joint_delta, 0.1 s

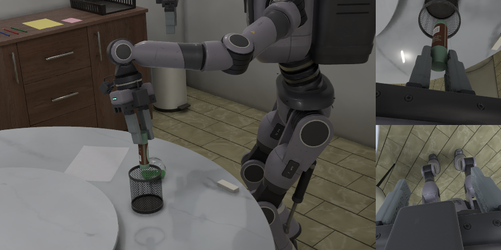R joints 99 3 -78 83 -82 104 -98, 402 28 307, 0 0 -100, 0 -100 0, 94. L joints 70 58 -49 48 -131 107 -68, 440 641 192, -21 23 -95, -74 -67 0, 24. Torso joints 374. Camera 272 1851 762, 4 -91 -41, -100 -3 -4

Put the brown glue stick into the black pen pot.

L469490496471507456497488
